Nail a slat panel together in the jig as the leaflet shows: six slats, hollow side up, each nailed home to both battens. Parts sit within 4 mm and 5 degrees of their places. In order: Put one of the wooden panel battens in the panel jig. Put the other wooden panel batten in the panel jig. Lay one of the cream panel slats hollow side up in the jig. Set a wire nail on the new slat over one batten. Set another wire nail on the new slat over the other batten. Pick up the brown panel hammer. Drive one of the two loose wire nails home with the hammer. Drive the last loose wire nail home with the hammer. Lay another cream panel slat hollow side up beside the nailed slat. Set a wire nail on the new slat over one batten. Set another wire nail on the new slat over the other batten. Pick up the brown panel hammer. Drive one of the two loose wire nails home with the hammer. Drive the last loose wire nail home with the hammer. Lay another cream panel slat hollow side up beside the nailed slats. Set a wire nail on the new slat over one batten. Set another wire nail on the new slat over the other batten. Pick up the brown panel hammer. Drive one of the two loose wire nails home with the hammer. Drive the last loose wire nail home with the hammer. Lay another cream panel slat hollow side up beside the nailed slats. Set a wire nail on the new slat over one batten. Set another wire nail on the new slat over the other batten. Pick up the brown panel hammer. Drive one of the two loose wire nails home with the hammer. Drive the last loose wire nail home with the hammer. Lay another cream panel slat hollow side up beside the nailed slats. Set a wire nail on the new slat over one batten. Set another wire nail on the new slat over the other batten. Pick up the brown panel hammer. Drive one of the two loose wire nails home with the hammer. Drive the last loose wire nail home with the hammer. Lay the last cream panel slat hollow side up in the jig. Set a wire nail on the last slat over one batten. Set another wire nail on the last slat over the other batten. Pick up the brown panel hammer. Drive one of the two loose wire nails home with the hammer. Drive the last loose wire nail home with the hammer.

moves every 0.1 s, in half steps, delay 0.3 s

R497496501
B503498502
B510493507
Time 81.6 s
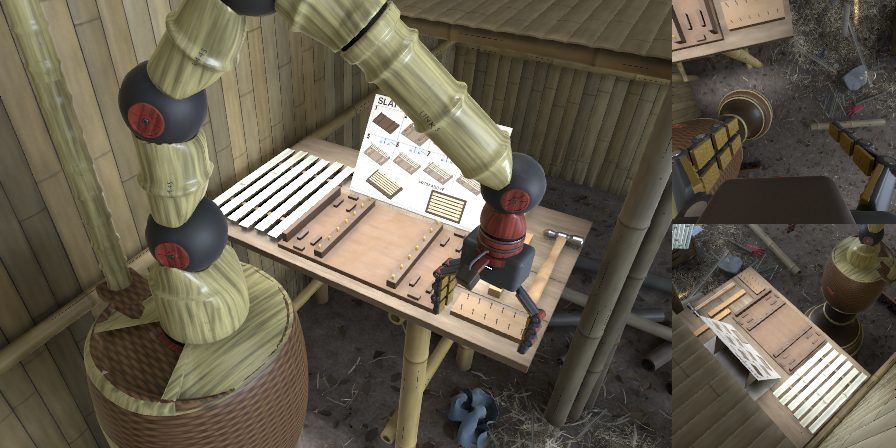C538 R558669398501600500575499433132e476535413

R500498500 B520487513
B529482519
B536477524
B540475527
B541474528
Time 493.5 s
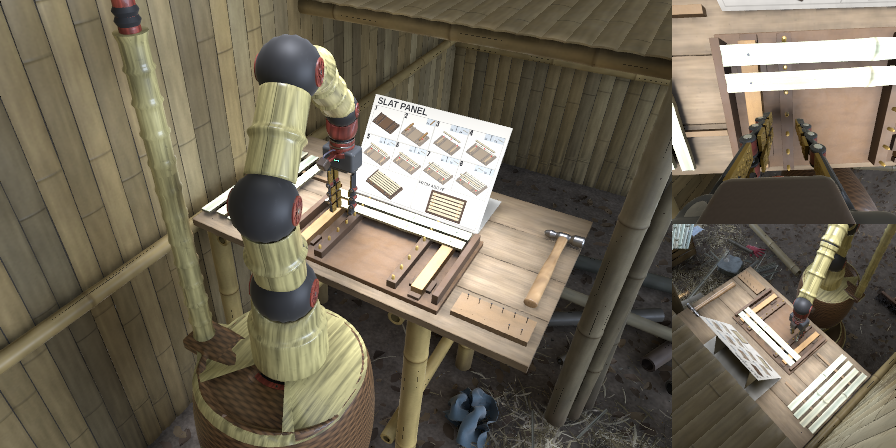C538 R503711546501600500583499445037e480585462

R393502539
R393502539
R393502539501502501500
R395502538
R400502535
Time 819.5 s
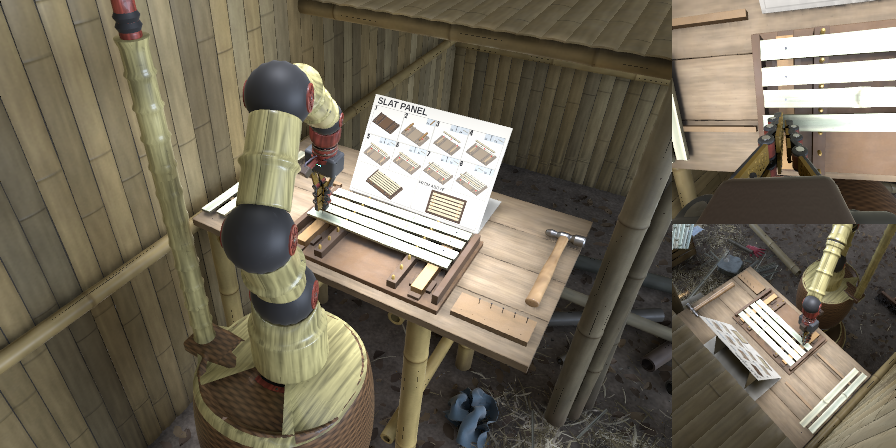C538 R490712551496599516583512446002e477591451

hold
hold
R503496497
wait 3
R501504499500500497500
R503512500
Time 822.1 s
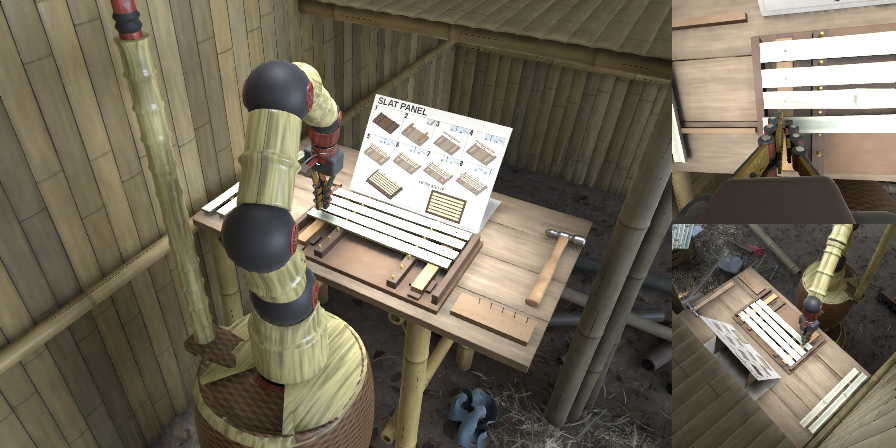C538 R490712552498599515583510446002e477591451

hold
hold
R486496507
R471496517
R461496527
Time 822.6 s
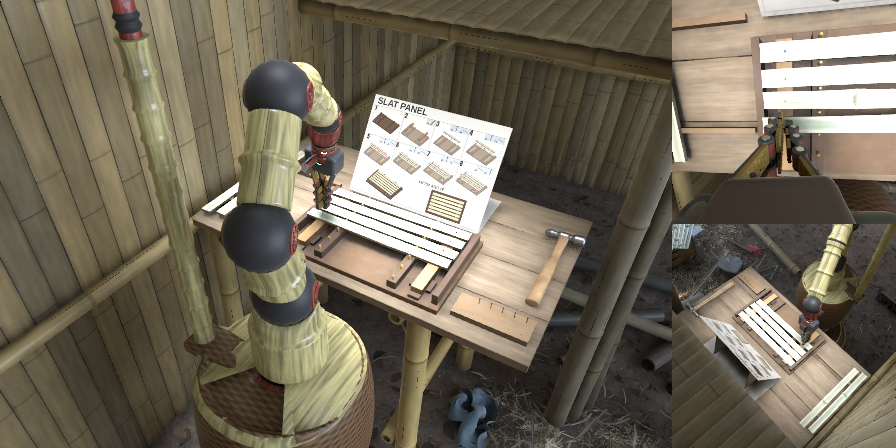C538 R490712552498599515583510446002e477591451

R459498528
R467502522
R475504516
R488508508
R497510500
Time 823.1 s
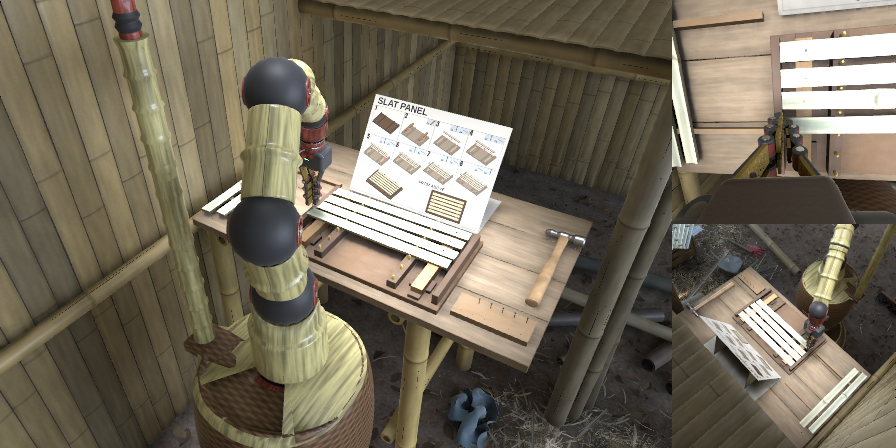C538 R482712557498599515583510446002e476591455

R501508496
hold
hold
hold
hold
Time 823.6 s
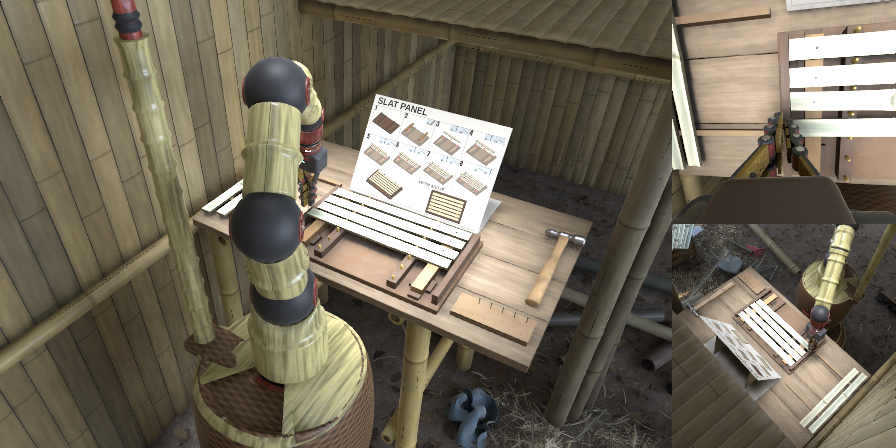C538 R480714559497599515583510446002e475592458

R504496496
R508496494
R509496492
R508496494
R507496493
R507496493
R505496494
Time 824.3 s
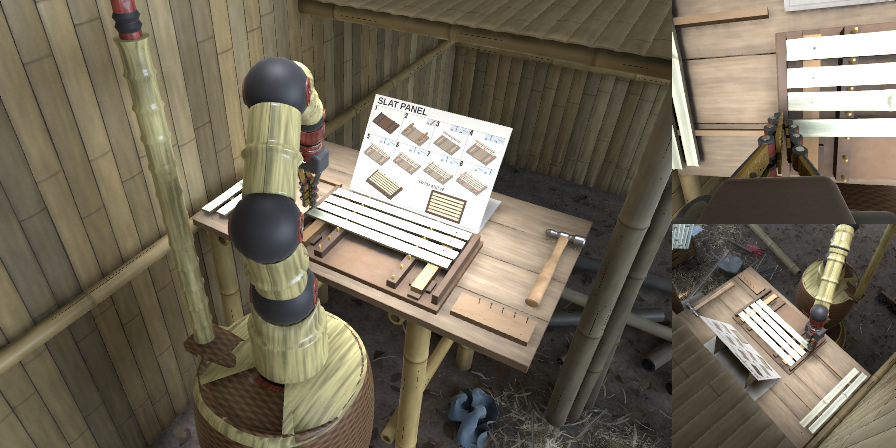C538 R481714558497599515583511446002e475592458

hold
hold
hold
R516490488
R535482475
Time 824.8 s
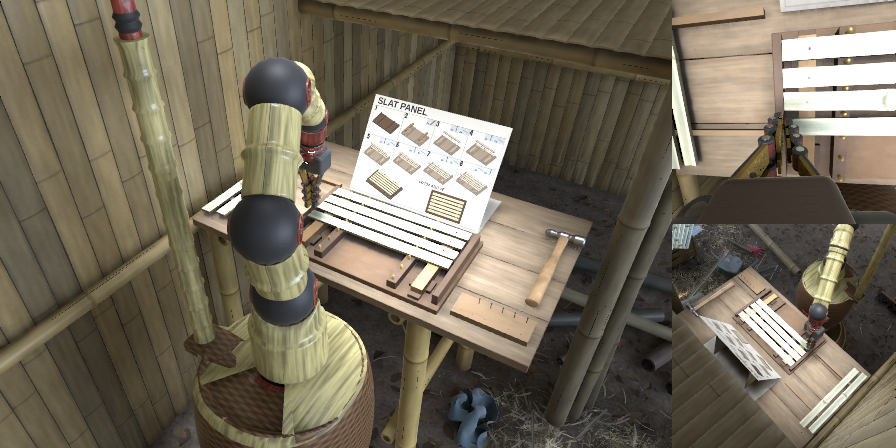C538 R482714558497599515583510446002e476592457

R561484458
R582492444501500501500
R592498438
R594498436
R594498436499500499500
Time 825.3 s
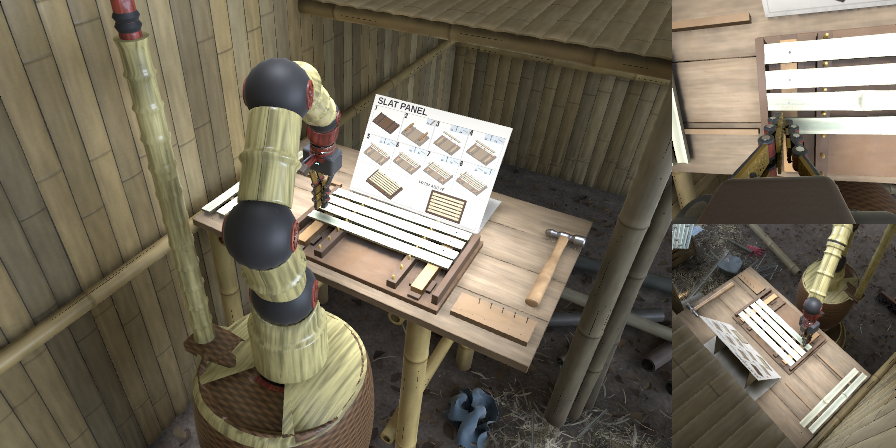C538 R489712553497599516583511446002e477591453

R597498436500500500500
R597498436
R597498436
R595498435499502499500
R595498435
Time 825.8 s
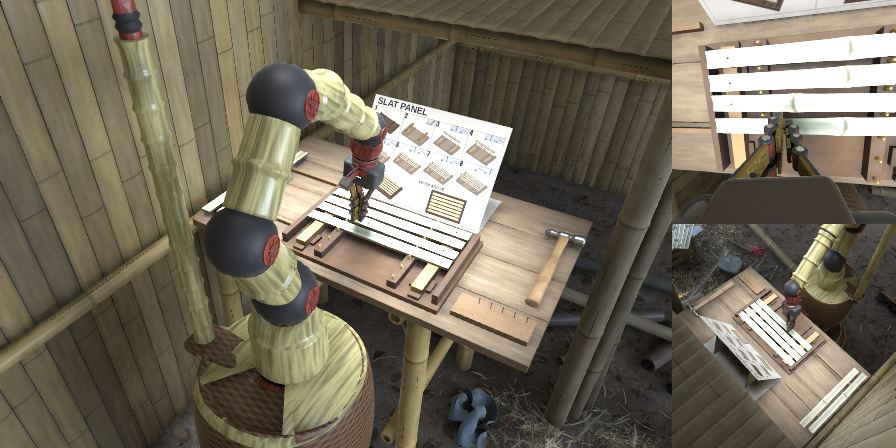C538 R517712536495598517583514446002e479590444

R597498436500500500500
R598498437
R597498436
R597498436499500499500
R595498437500500500500
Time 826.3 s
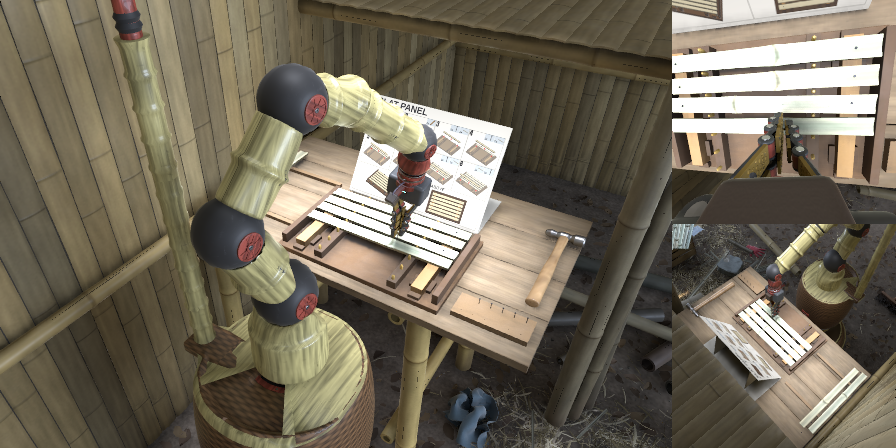C538 R542712519494598518583515446002e482590443

R597498436
R597498436
R597498436
R595498437500502500500
R595498437
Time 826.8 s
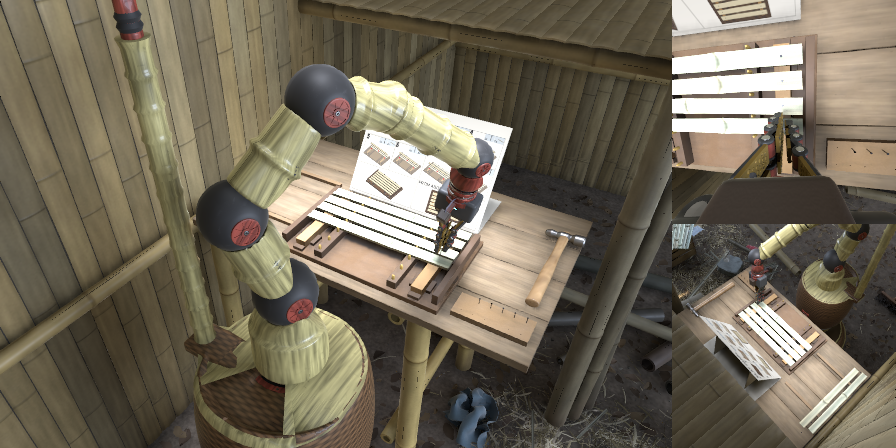C538 R567712502493598519583516446002e493591445

R595498435500500500500
R588500428501500499500
R568504416504500496500
R545508404507502493500
R516512394509504492500
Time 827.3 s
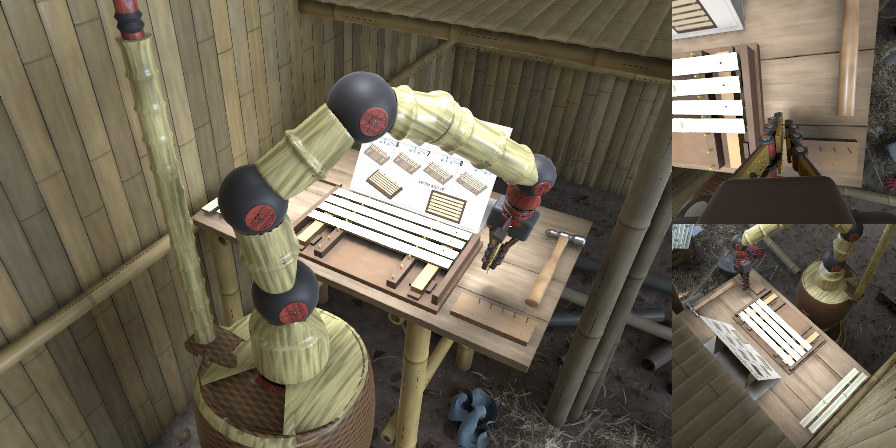C538 R593712486492598520582518446002e509594445

R496514393511504491500
R487516400511502491500
R486518416509502492500
R493522448
R497528476
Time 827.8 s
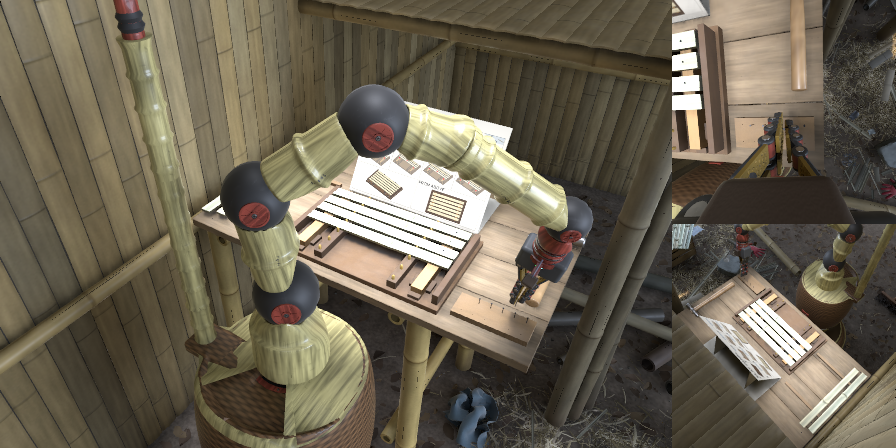C538 R600715459498596529582518446002e512595436

R500522494
R497514500
hold
R496500499
hold
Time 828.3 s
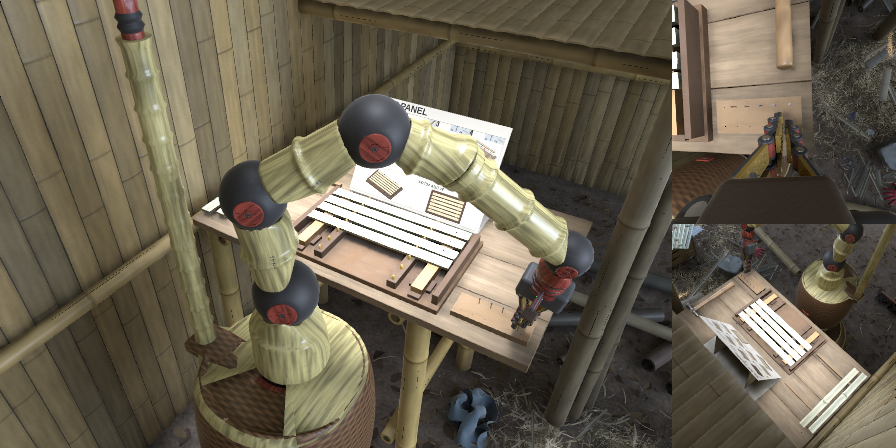C538 R599722450500595532582518446002e513597431

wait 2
Re472542502
Re472542502
Re472542502
Re472542502
Re472542502
Re472542502
Re472542502
R496496502
Re470540503
R496496502
Re472542502
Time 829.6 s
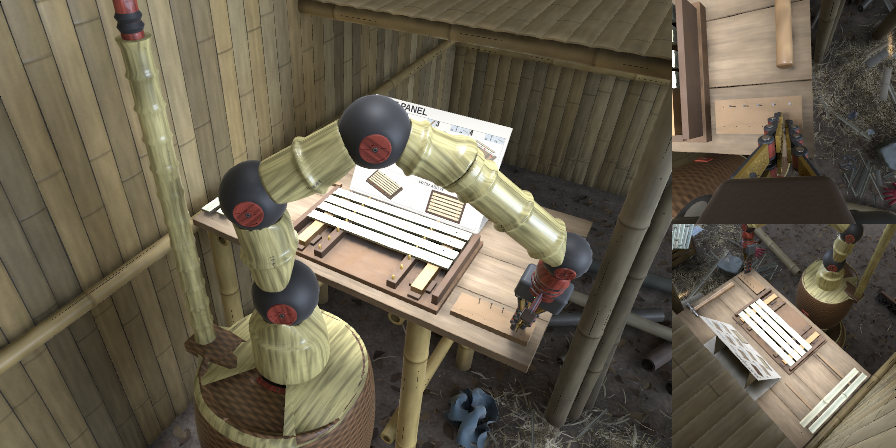C538 R599723450500595531582518446002e513597431

Re472542502
Re472542502
hold
hold
R497500500
R497502500
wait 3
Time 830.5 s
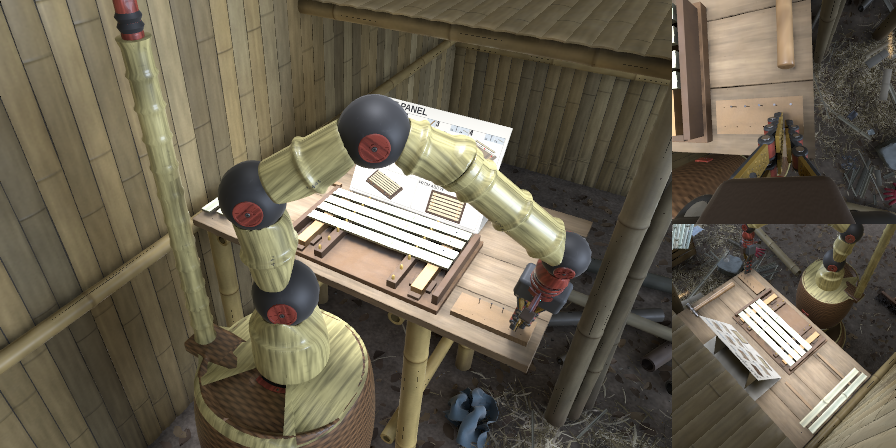C538 R599723450500595531582518446002e513597432

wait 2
R497496497500500497500
R499492499501500496500
R500490497501500490500
R501492496499500486500
R500496494498500487500
R500498497499500492500
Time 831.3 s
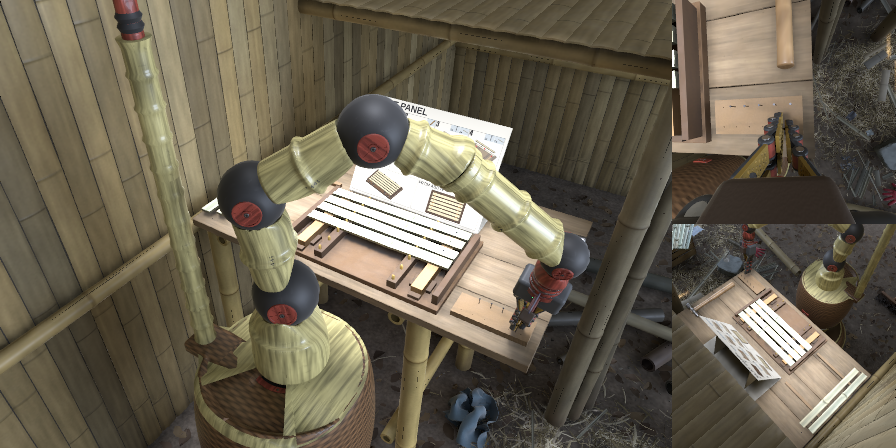C538 R599723450501595531583517446002e512597432

R500502500501500496500
R499506499
R499502499
hold
hold
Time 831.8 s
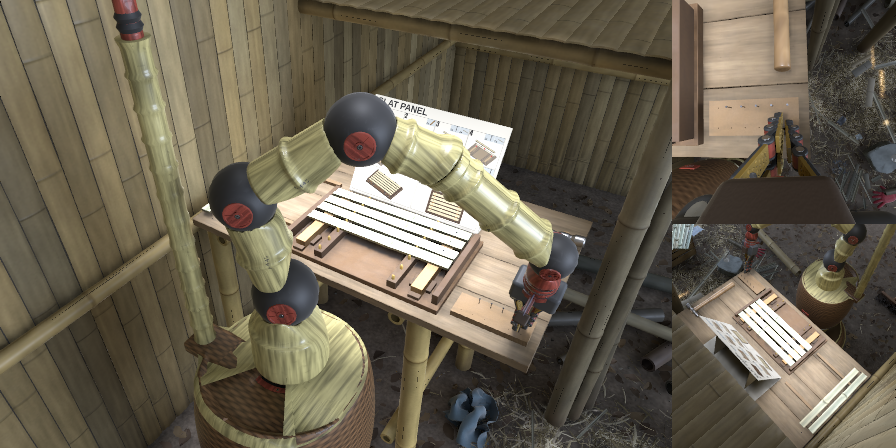C538 R600722449510594532584509446002e508596431

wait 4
R494502500
R493502502
R490502505
R490504505
hold
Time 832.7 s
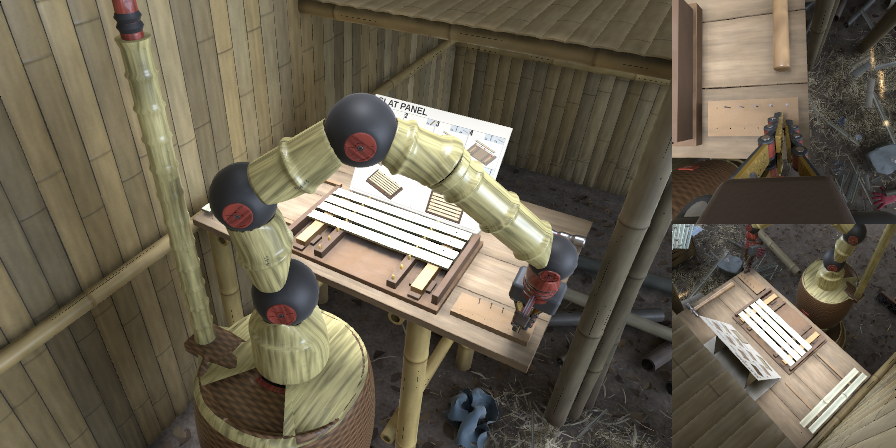C538 R600723449510594532584509446002e508597431

hold
hold
hold
hold
R494498500
R494494500
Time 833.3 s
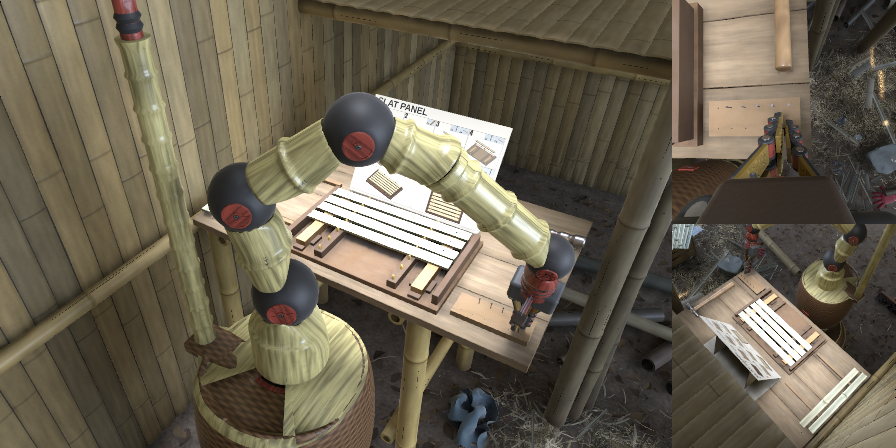C538 R599723450510594531584509446002e507596432

R496494499
R500492497
R501494496
hold
hold
hold
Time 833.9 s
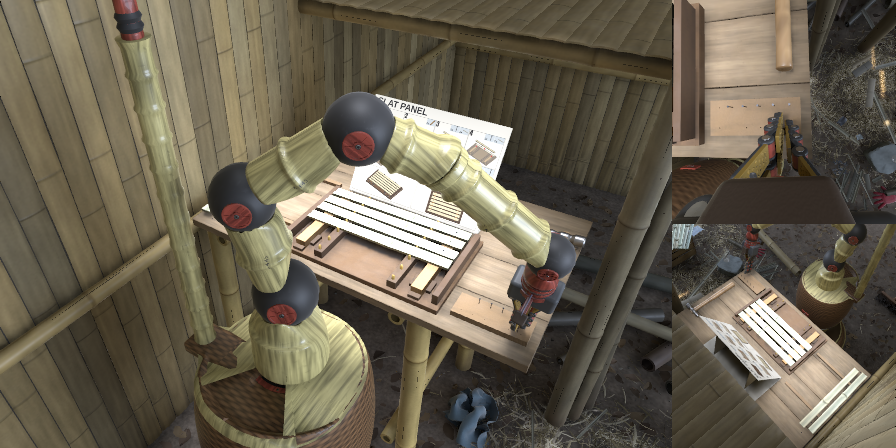C538 R599722450510594532584509446002e507596432

R497496500
hold
hold
R503496497
R510496495
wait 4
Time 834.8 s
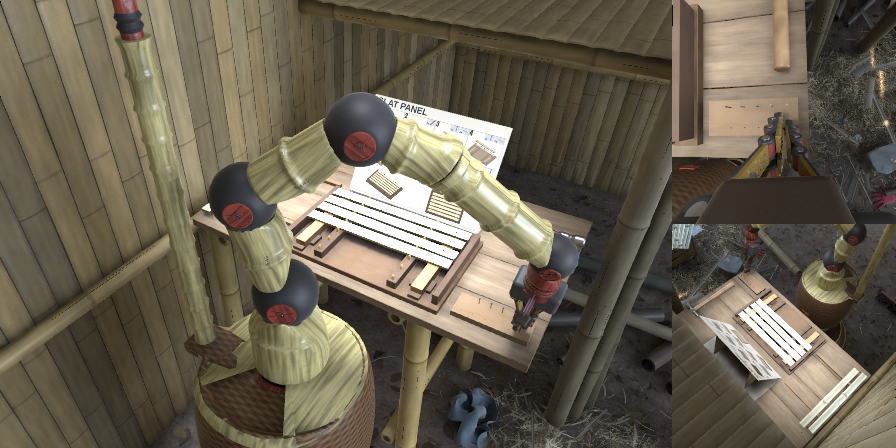C538 R600722449510594532584509446002e508596431

R499498499
R499498499
hold
hold
hold
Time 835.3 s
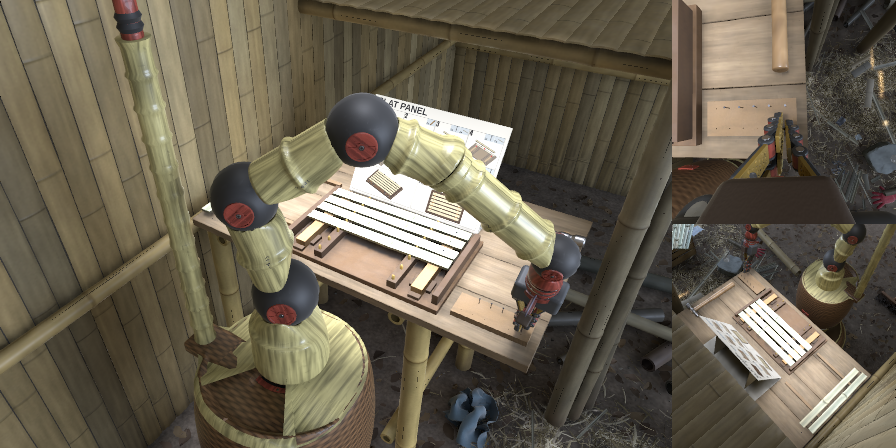C538 R601722449510594532584509446002e508597431

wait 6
R497500500
R496502499
R496502499
R499502499
hold
hold
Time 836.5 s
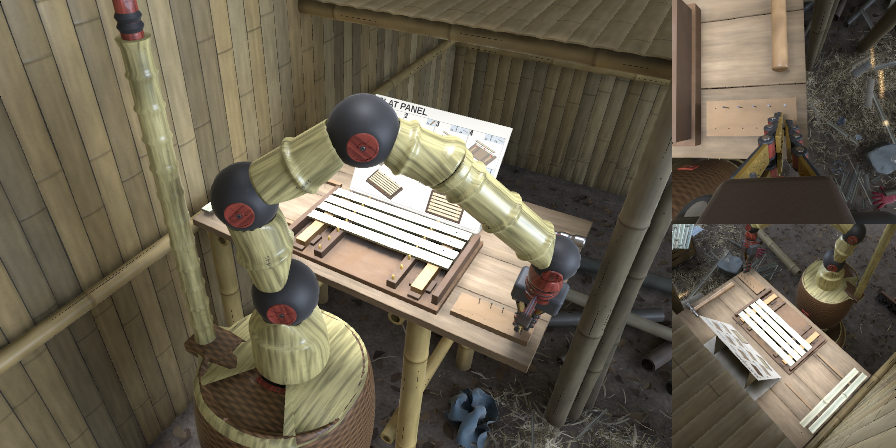C538 R601723449510594532584509446002e509597431

hold
hold
hold
R497502500
hold
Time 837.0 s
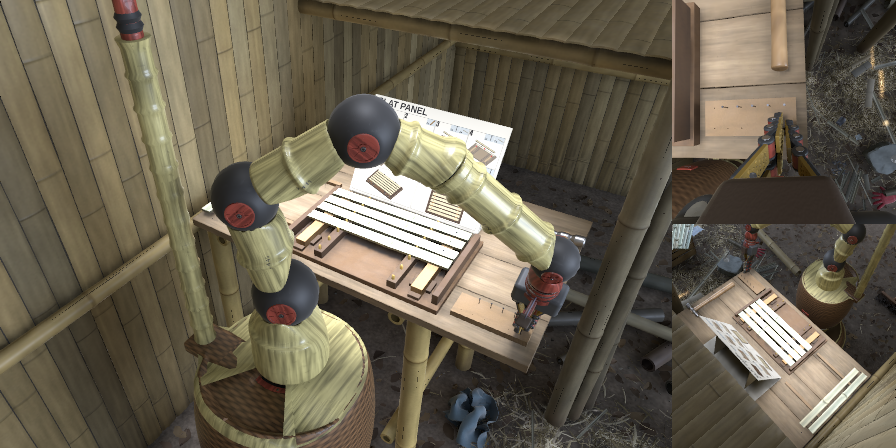C538 R601723449510594532584509446002e509597431

R497504500
hold
hold
hold
hold
R497502503
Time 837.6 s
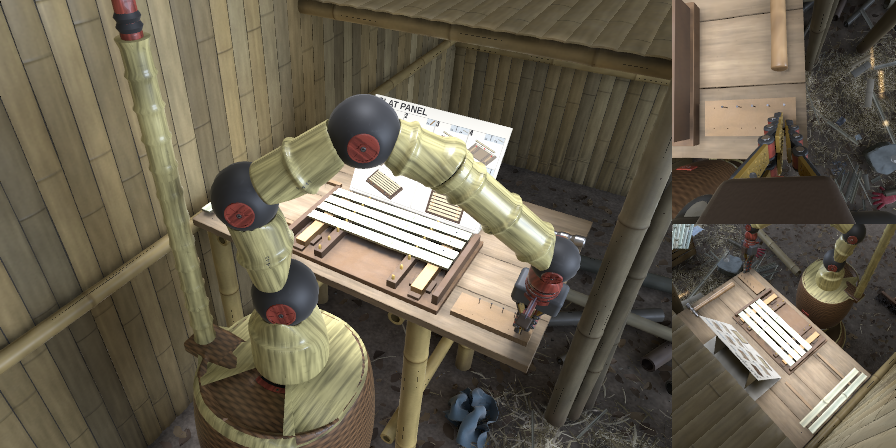C538 R601723449510594532584509446002e509597431

R498500506
R497498503
R496498499
R494500498
R494502498
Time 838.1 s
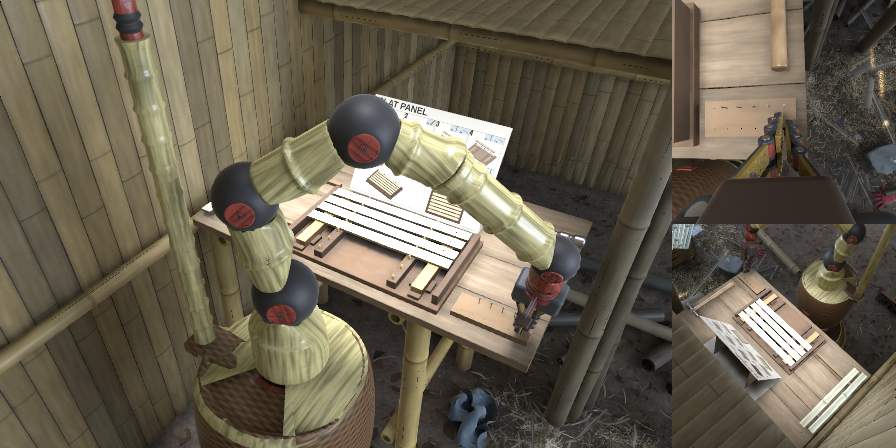C538 R601723449510594531584509446002e509597431

hold
R496504499
hold
hold
hold
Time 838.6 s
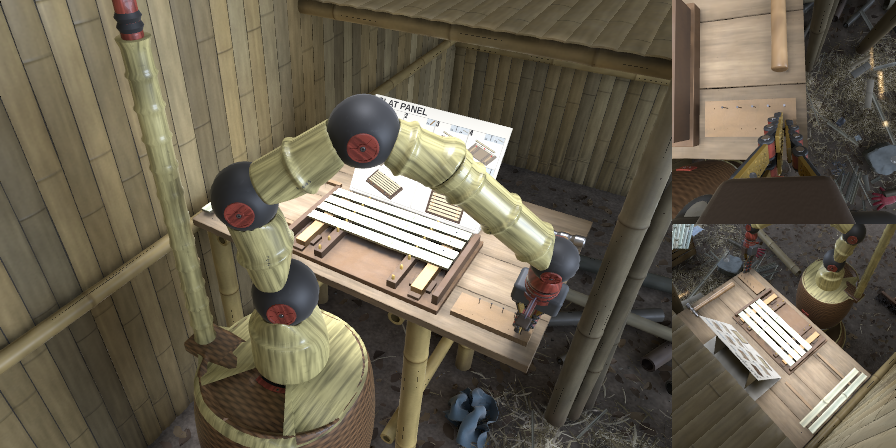C538 R601723449510594532584509446002e509597431

R493502502
R490500502
R493498502
R497498497
R499500499
R499502499
hold
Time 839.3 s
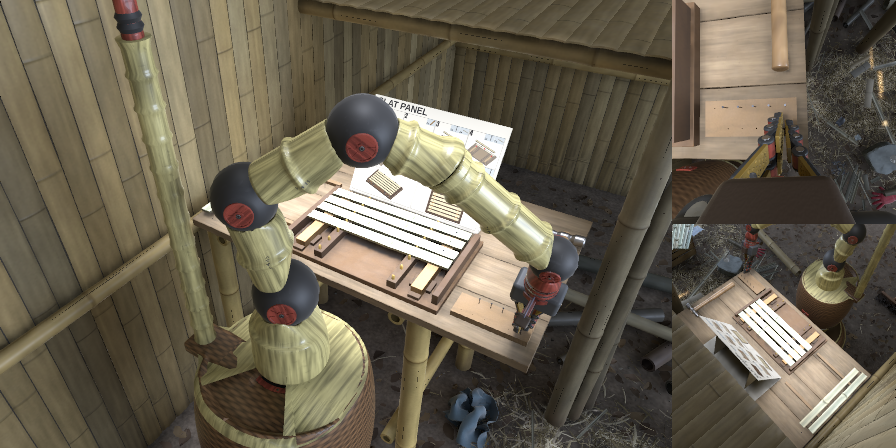C538 R600723449510594531584509446002e508597431

hold
hold
hold
hold
R494500498
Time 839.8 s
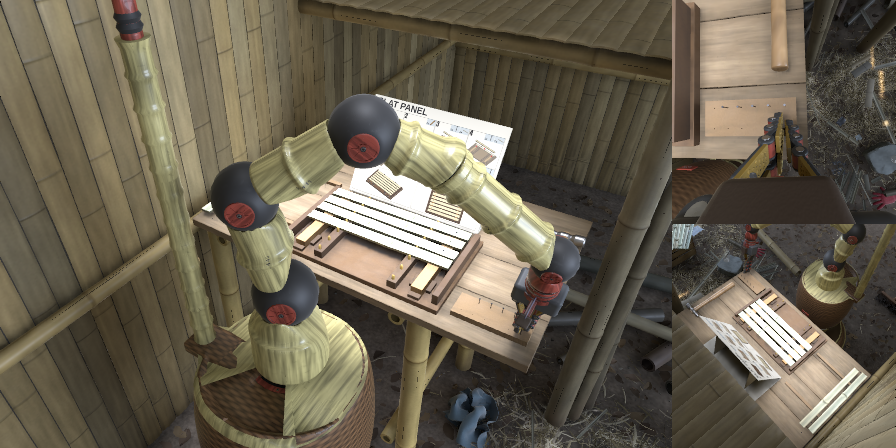C538 R601723449510594532584509446002e509597431

R494500495
R494498498
R499498501
R497500503
R499502501
hold
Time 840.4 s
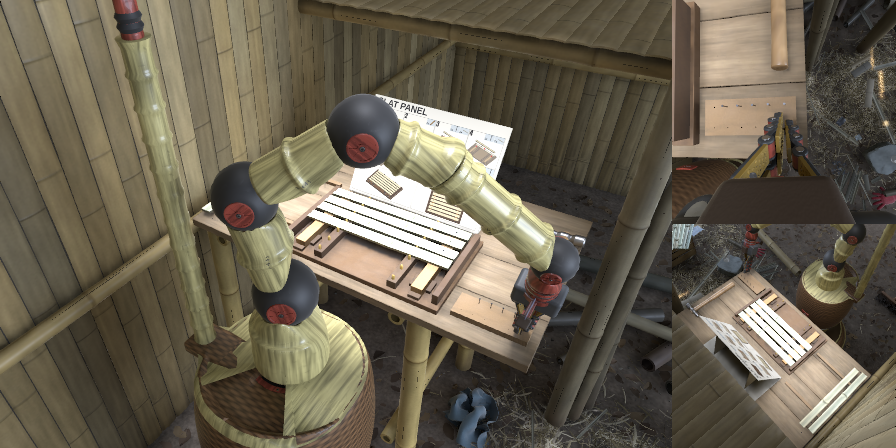C538 R600723448510594532584509446002e509597431

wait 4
R500500500
R501498499
R500498500
R496498502
R496500502
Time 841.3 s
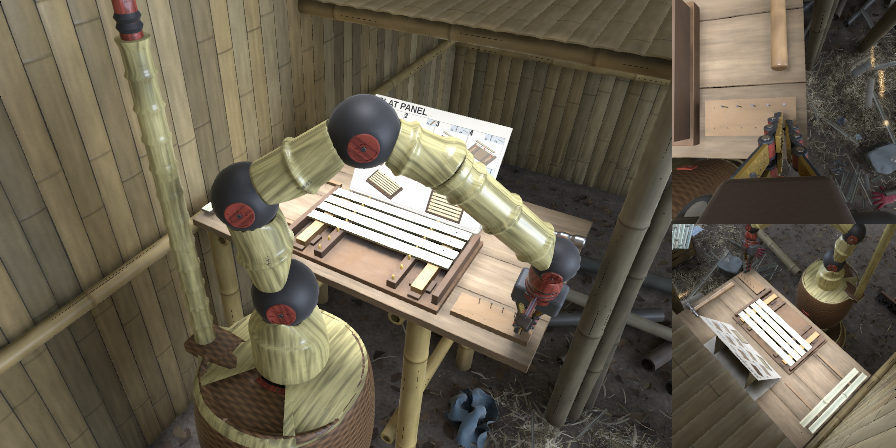C538 R601723448510594532584510446002e509597431

R496502502
hold
hold
hold
hold
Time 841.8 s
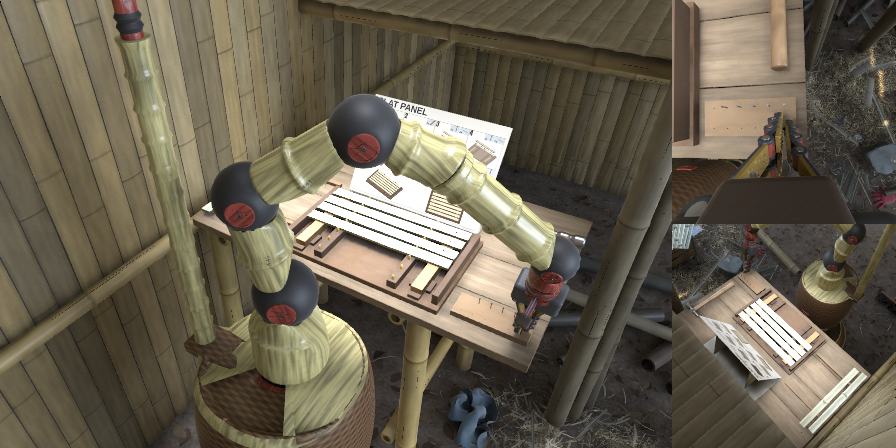C538 R601723449510594531584509446002e509597431

hold
R499502504
R500502506
R502500507
R502500507
R497498503
R494496498
R493494493
